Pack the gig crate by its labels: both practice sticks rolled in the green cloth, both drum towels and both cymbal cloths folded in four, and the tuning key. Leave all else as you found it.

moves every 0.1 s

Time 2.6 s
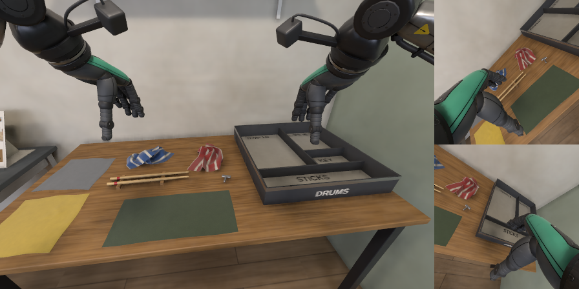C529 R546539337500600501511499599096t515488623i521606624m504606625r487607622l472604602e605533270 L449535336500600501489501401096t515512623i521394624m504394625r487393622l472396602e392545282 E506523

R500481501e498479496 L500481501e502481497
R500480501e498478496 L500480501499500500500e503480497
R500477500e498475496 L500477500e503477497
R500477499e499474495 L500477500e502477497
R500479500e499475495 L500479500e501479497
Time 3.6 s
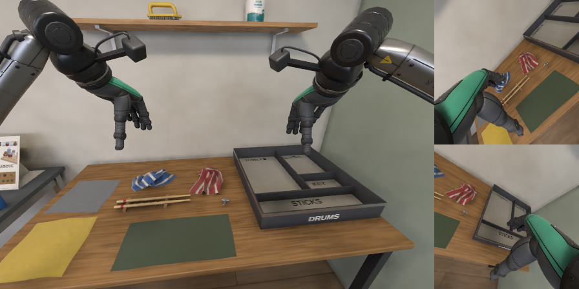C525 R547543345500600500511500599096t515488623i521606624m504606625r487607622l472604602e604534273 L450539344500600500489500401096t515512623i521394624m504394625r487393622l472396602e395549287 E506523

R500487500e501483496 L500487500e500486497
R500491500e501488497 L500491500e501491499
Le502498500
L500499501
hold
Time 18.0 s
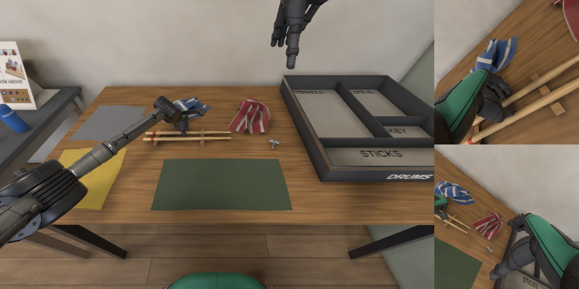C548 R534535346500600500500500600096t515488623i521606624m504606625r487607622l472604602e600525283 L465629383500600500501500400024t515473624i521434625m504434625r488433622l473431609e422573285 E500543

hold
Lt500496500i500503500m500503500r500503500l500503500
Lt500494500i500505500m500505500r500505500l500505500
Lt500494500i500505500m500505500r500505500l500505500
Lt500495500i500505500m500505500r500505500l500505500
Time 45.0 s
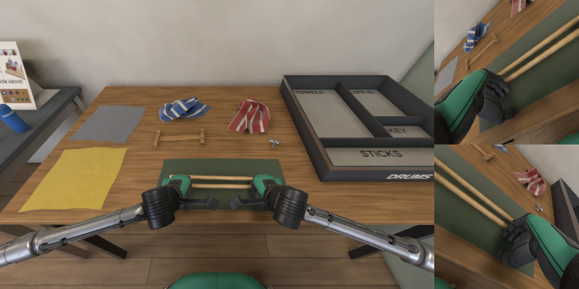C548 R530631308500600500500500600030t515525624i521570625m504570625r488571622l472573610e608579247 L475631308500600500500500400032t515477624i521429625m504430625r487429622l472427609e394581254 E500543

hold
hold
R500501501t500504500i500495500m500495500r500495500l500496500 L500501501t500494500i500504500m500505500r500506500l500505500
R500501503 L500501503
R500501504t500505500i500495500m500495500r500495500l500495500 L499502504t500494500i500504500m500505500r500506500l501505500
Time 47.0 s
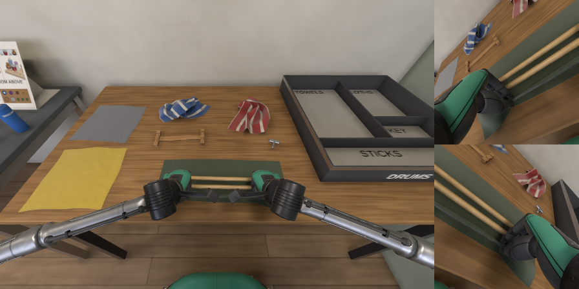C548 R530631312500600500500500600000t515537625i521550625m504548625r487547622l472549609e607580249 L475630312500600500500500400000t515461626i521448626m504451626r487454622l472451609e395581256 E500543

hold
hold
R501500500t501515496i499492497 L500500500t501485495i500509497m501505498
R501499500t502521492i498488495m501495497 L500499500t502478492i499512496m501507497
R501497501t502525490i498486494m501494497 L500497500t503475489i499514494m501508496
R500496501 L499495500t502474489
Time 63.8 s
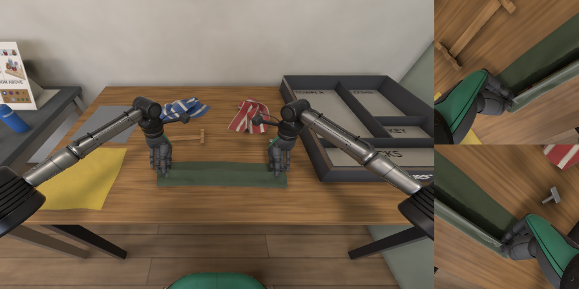C548 R549626330499571429500571571000t514539625i521551626m504549625r487550622l472551609e594572275 L454626333500571429500429429000t515459625i524450625m504450626r487451622l471448610e407571279 E500543

R502498506t501491499i500512500m500513499r500516500l498517501 L498499505t500511499i497485500m500485499r499480502l500485500
R502498506t500488500i500512499m500513500r501509499l500513500 L498498506t501513500i499488500r500486500
R500497505t500489500i500512499m500509500r501506499 L500497506i499487498m500491500
R500497506t500495500i500505500l501503499 L501496507t500504500i499493499l501495500
R500496507t500499500 L501495507i499497500
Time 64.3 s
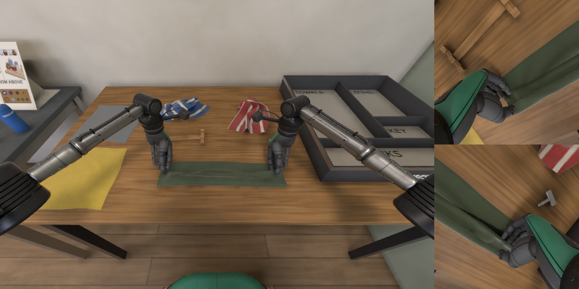C548 R549625333500571429500571571023t515528624i521566625m504565625r488565622l472567609e593571277 L454625336500571429500429429023t515472624i521434625m504434625r487435622l472433609e408570281 E500543

R500494508 L500494508
R499494509 L500494508
R499493510 L500493509
R499493509 L500493509
R500495506 L499495506
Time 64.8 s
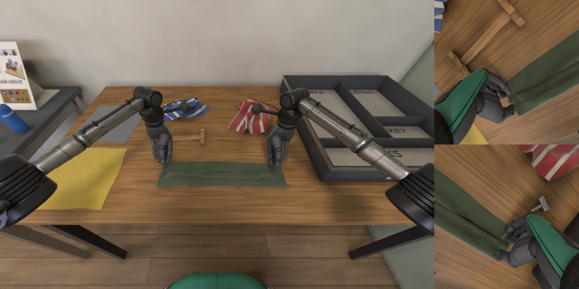C548 R549622337499571429500571571022t515528624i521565625m504565625r488566622l472567609e590570280 L454622340500571429500429429022t515472624i521435625m504434625r487435622l473432610e411568284 E500543

L500498502
R500499500
hold
L500500500
R501500500504500500500t500499500i500501500m500501500r500502500l500502500 L500500500504500500500t500501500i500499500m500499500r500498500l500499500
R502501500511500500500 L500500500511500500500e484500490
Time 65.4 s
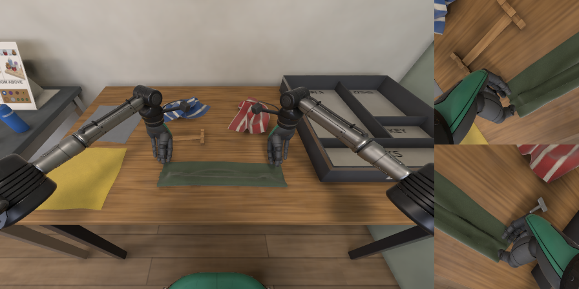C548 R549622338500573432500568573023t515528624i521566625m504566625r488567622l472569609e590570279 L454622341499573432500432427023t515472624i521434625m504434625r487434622l473432610e411568283 E500543

R502501500516500500500i500501500m500501500 L500501499517500500500e477501485
R502501499519500500500 L500501499519500500500
R502501499519500500500 L500501499519500500500
R502501499519500500500 L500501499518500500500
R502502499518500500500 L501502499518500500500
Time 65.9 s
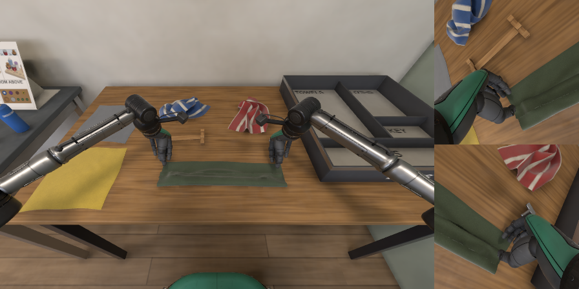C548 R550623339500591459500541591024t515527624i521566625m504567625r488568622l472569609e601571270 L454623342499591458500458409024t515473624i521434625m504433625r487433622l473431610e400569275 E500543

R502502499518500500500 L501502499518500500500
R502502499519500500500 L500502499519500500500
R502502499519500500500 L500503499519500499500
R502503498519500501500 L501503498519500499500
R502503498519500501500 L501503498518500500500
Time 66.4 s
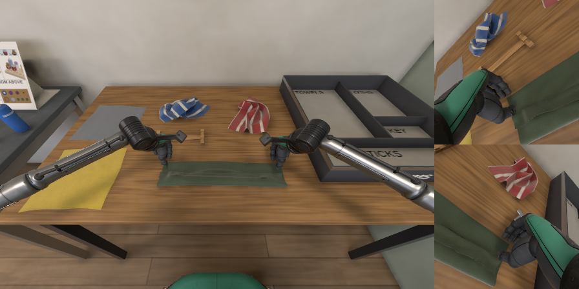C548 R551625340500600490500510600024t515527624i521566625m504567625r488568622l472569609e609571258 L455625343500600490500490400024t515473624i521434625m504433625r487433622l473431610e392570265 E500543

R501502498515500500500 L501502498515500500500
hold
hold
hold
hold
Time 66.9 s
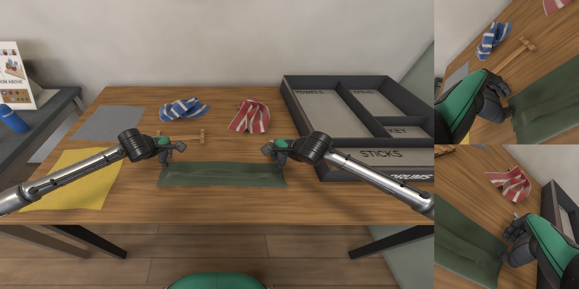C548 R551625340500600500500500600024t515527624i521566625m504567625r488568622l472569609e611571254 L455625343500600500500500400024t515473624i521434625m504433625r487433622l473431610e390571261 E500543

hold
R501503500 L500502499
R501506499e502498500 L500505499
R501508499 L499508499
R502507500 L499508500
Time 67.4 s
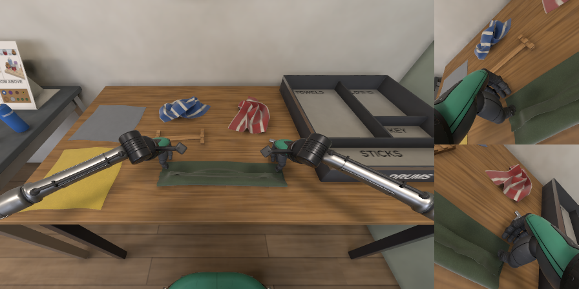C548 R552627340500600500500500600024t515527624i521566625m504567625r488568622l472569609e612570254 L455627342500600500500500400024t515473624i521434625m504433625r487433622l473431610e390571261 E500543

R502507499 L498507500
R501507499 L498507500
R501507499 L498507499
R501507500 L499507499
R501504500 L499505499
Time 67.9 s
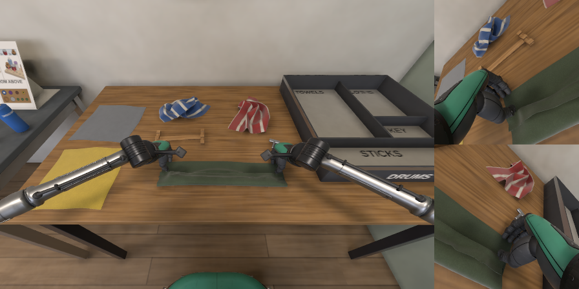C548 R552631340500600500500500600024t515527624i521566625m504566625r488568622l472569609e611571254 L454631342500600500500500400024t515473624i521434625m504433625r487433622l473431610e390572261 E500543

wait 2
Ri500501500 Lt500501501i500499501
hold
R501502499t500505500i500496500m500496500r500494500l500495500 L500501499t500496500i500504500m500504500r500506500l500505500
R501502498 L500501498t500495500i500506500
R501501497i500496500m500495500r500494500l501495500 L500501497t500495500i500506500m500504500r500506500l500506500
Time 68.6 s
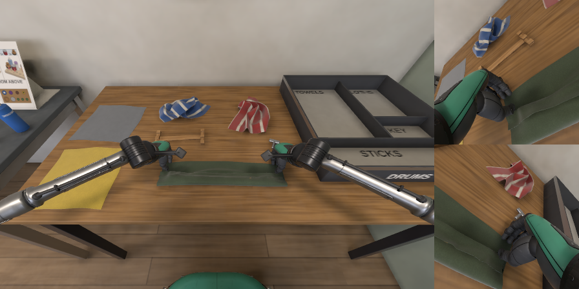C548 R553631339500600500500500600018t515530624i521563625m504563625r488562622l472565609e611571253 L454631342500600500500500400017t515469624i521438626m504437625r487438622l472436610e390572260 E500543

R500501496t500504500i500495500m500495500r500494500l501495500 L500501496t500496500i500506500m500504500r500506500l500506500
R500501496t500504500m500495500r500494500l500495500 L500501496t500496500i500506500m500504500r500506500l500506500
R501501496t500504500i500495500m500495500r500494500l500495500 L499501496t500496500i500506500m500505500r500506500l500506500
R501501496t500504500i500495500m500495500r500494500l500495500 L499501497t500495500i500507500m500505500r500506499l500506500
R501501496t500504500i500495500m500495500r500494499l500495500 L500501497t500495500i500507499m500505500r500506499l500506500
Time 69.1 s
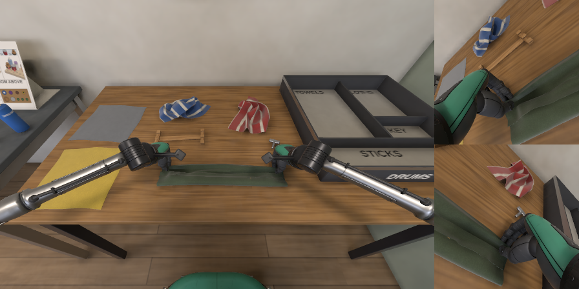C548 R553631337500600500500500600004t515537624i521556626m504555625r488553622l472557609e612571252 L454630340500600500500500400002t515462625i521447626m504444625r487447622l472445610e389572259 E500543

R500501497t500504500i500495500m500495500r500494499l500495500 L500501497t500495500i500508498m500505500r500506500l500506500
Rt500504500i500495500m500495500r500495500l500495500 Lt500495500m500505500r500505500l500505499
Rt500504500i500494499m500495500l500495500 Lt500493499m500505500
R500501499t500505500i500494498m500495500l500496500 Lt500498499i500503499m500505500
Rt500506500 Lt500495498i499505498m500500499
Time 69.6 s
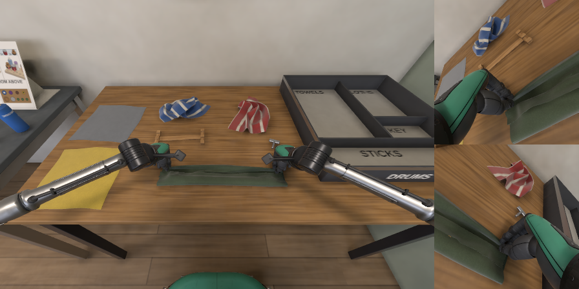C548 R553630337500600500500500600000t515539625i522552626m504548626r488547622l472550609e613570252 L454630340500600500500500400000t515461625i522448626m504451626r487453621l472451609e389572259 E500543

Rt500506498i499495499m500498499 Lt500490497i499508497m500501499
R501501499t501512496i499492498m501496498 L500500499t501484495i499510497m500502499
R501499499t502520492i498488496m501494497 L500498499t502476491i499513495m501504498
R501497499t502525489i498485494m501493496 L500497499t502475490i498515494m501504498
R500495499 L499495499e497495501
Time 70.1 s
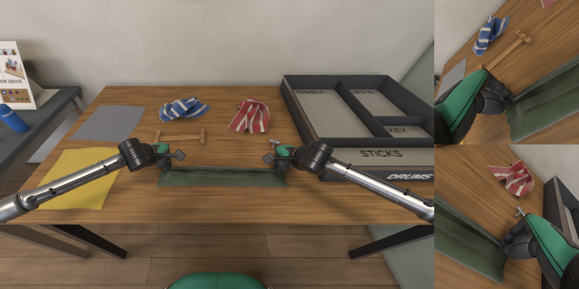C548 R553630336500600500500500600000t514540625i519551626m504548626r488547622l472549609e613570252 L454630339500600500500500400000t515459625i522449626m504451625r487453621l472451609e389571259 E500543

R500494499m501493496 L499494498t502476490m500505498
R500494498 L499494498
R501494497501500500500 L500494497
R501494496502500500500 L499494496502500500500
R500494495503500500500 L500493495504500500500m501505497
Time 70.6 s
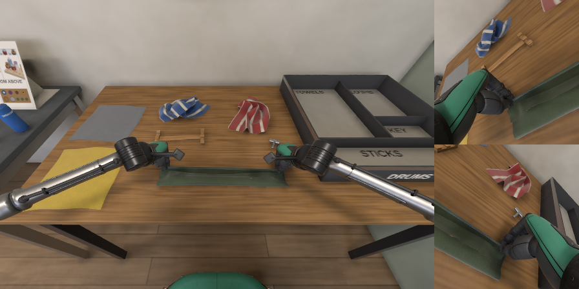C548 R553627335500600502500498600000t514539625i518551626m504548626r488547622l472549609e614569251 L454627338500600502500502400000t515459625i522449626m504451625r487453621l472451609e387570258 E500543

R500494493505500500500 L500494493505500501500
R500493491507500500500 L501493492507500500500
R500493490509500500500 L501493490509500500500
R500493491508500500500 L501494491508500500500
L501496495
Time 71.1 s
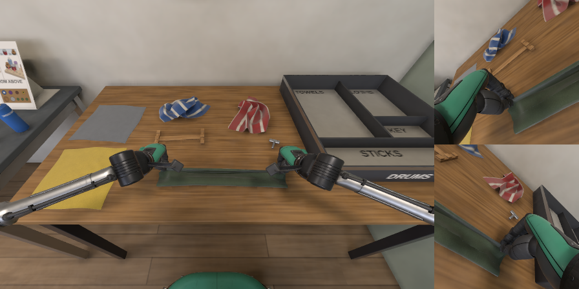C548 R553623332500599514500486599000t514539625i518551626m504548626r488547622l472549609e617566246 L454624334500599514500514401000t515459625i522449626m505451625r487453621l472451609e384569254 E500543

hold
hold
hold
hold
hold
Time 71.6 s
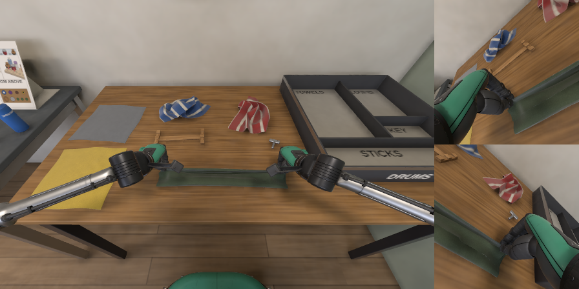C548 R553623332500599514500486599000t514539625i518551626m504548626r488547622l472549609e617566245 L454623334500599514500514401000t515459625i522449626m505451625r487453621l472451609e384568254 E500543

hold
hold
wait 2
R500500496503500500500 L499500496503500500500
R500500492506500500500 L499500492506500500500
R500500490508500500500 L499500489507500500500
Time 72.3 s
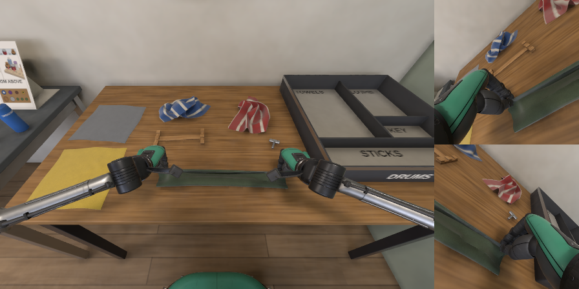C548 R553623330500598519500481598000t514539625i518551626m504548626r488547622l472549609e618565244 L454623333500598519500519402000t515459625i522449626m505451625r487453621l472451609e383568252 E500543

R499499490508500500500 L500499490508500500500
R500499491507500500500 L499500490508500500500
R500500491507500500500 L500500491508500500500
R501500491507500500500 L500500491507500500500
R500500491508500500500 L500500490507500500500
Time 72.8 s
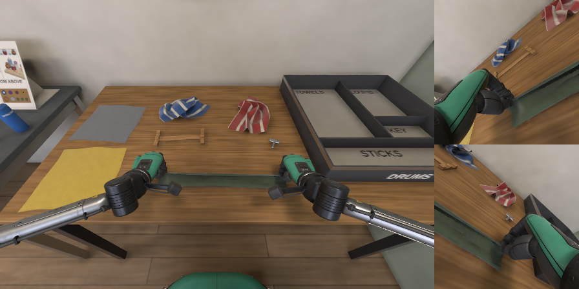C548 R553623326500595531500469595000t514539625i518551625m504548626r488547622l472549609e620564239 L454623328500595532500532405000t515459625i522449626m505451625r487453621l472451609e381568247 E500543

R500500491508500500500 L500501490507500500500
R500501491508500500500 L500501490508500500500
R500502491507500500500 L500501491508500500500
R500502491507500500500 L500501490507500500500
R501502490507500500500 L500502491507500500500
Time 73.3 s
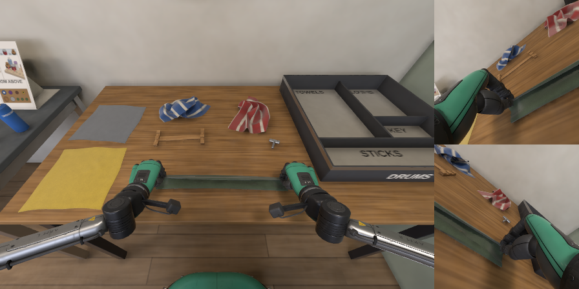C548 R552623322500590544500456590000t514539625i518550625m504548626r488547622l472549609e621563235 L454623324500590544500544410000t515459625i522449626m505451625r487453621l472451609e380568242 E500543

R501503490508500500500 L500503490508500500500
R500504491508500500500 L500504490508500500500
R499504492507500500500 L500504491507500500500
R500502495 L500502495
R500501498502500500500 L501501498502500500500
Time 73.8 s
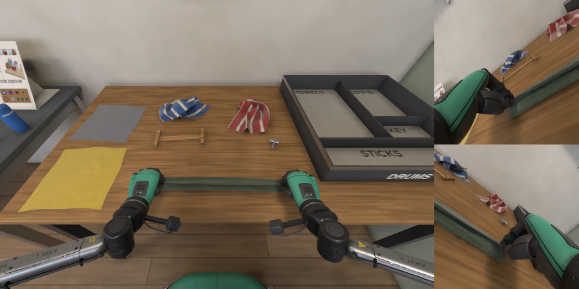C548 R553625319500585553500447585000t514539625i518550625m504548626r488547622l472549609e621564231 L454625321500585553500553415000t515459625i522449626m505451625r487453621l472451609e380570239 E500543

hold
hold
L499500500
hold
hold
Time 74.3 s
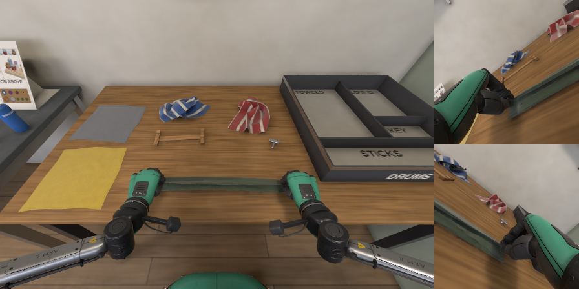C548 R552625319500585553500447585000t514539625i518550625m504548626r488547622l472549609e620565231 L454625321500585553500553415000t515459625i522449626m505451625r487453621l472451609e380570239 E500543

hold
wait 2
R500500496501500500500 L500500496501500500500
R500501491502500500500 L500501491502500500500
R500502489502500500500 L500502489502500500500
R500502489502500500500 L500502489502500500500
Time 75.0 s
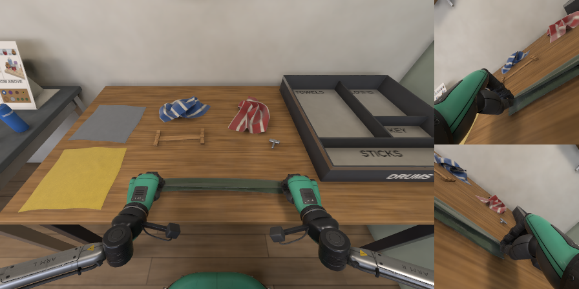C548 R552625316500584555500445584000t514539625i518550625m504548626r488547622l472549609e621564230 L454625318500584555500555416000t515459625i522449626m505451625r487453621l472451609e380570237 E500543

R500502490502500500500 L500502491502500500500
R500502490502500500500 L500503491502500500500
R501502491502500500500 L500503492
R501502492 L500502491501500500500
R500503493 L500502492e499498500
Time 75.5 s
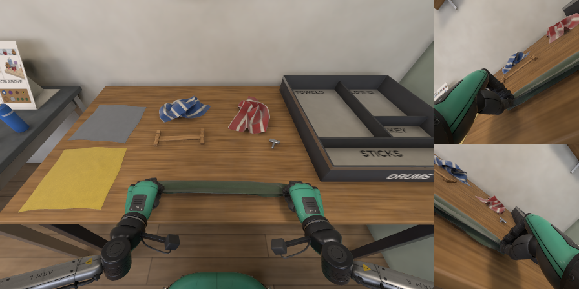C548 R552626311500582557500443582000t514539625i518550625m504548626r488547622l472549609e621563228 L454626313500582557500557418000t515459625i522449626m505451625r487453621l472451609e380570235 E500543

R500503493 L500503492
R500504492 L500503493
R501504492 L499504492
R501504492 L499504493
R501504493 L500504493
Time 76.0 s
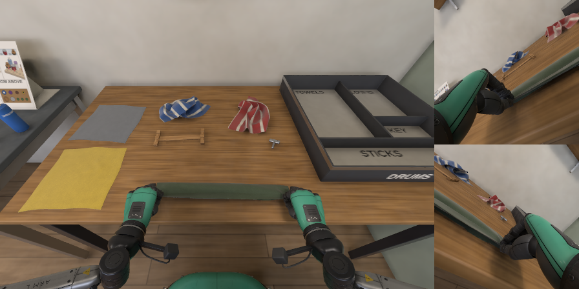C548 R553628307500582557500443582000t514539625i518550625m504548626r488547622l472549609e621563227 L454628310500582557500557418000t515459625i522449626m505451625r487453621l472451609e379569234 E500543

R500504494 L500504494
R500504494 L500504495
L500503497
hold
hold
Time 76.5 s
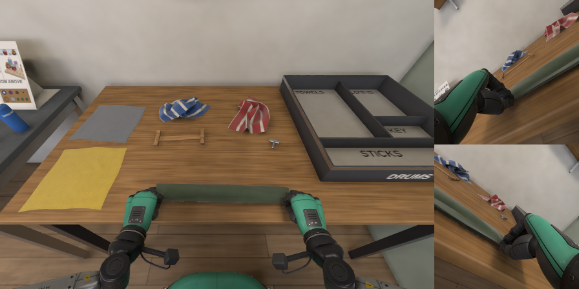C548 R553629305500582557500443582000t514539625i518550625m504548626r488547622l472549609e621563226 L454630308500582557500557418000t515459625i522449626m505451625r487453621l472451609e380570234 E500543

hold
hold
hold
hold
hold
